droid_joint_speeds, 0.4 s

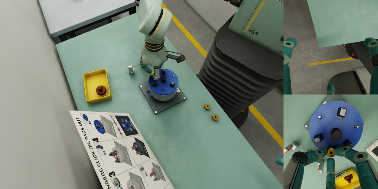R joints 126 43 -124 110 -94 89 -142, 457 -235 140, 0 0 -100, 99 -12 0, 17, tips 0 -16 147, 15 9 147, -14 8 147. L joints 121 50 -105 95 -111 120 -86, 487 304 218, 0 0 -100, 0 -100 0, 142, tips 0 82 147, 71 -41 147, -71 -41 147. Torso joints 280. Base. Camera 731 3 689, -28 -34 -90, -68 73 -6

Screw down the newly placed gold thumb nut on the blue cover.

[-0.04, 0.01, 0.02, 0.01, -0.04, -0.01, 0.16, 1.00, 0.000, 0.011, -0.001, -0.011, -0.006, -0.002, 0.011, -0.006, -0.002, 0.00, 0.00, 0.00, 0.00, 0.00, 0.00, 0.00, 0.00, 0.000, 0.000, 0.000, 0.000, 0.000, 0.000, 0.000, 0.000, 0.000, 0.000, 0.000, 0.000, 0.000]
